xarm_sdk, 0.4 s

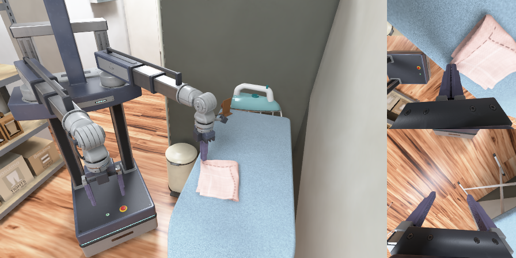R 685 5 915, 0 0 -100, 0 100 0, 80. L 654 374 914, 0 0 -100, 99 10 0, 1. Camera 1253 26 1509, -74 38 -56, 45 89 0
right.set_servo_cartesian([684.7, 5.3, 914.5, -179.9, -0.1, -180.0])
right.set_gripper_position(850)
left.set_servo_cartesian([653.7, 374.1, 914.4, -179.8, -0.1, 95.9])
left.set_gripper_position(9)

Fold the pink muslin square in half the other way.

right.set_servo_cartesian([684.8, 4.7, 905.2, -180.0, 0.0, -180.0])
left.set_servo_cartesian([653.7, 373.7, 904.6, -179.8, -0.1, 95.9])
left.set_gripper_position(1)
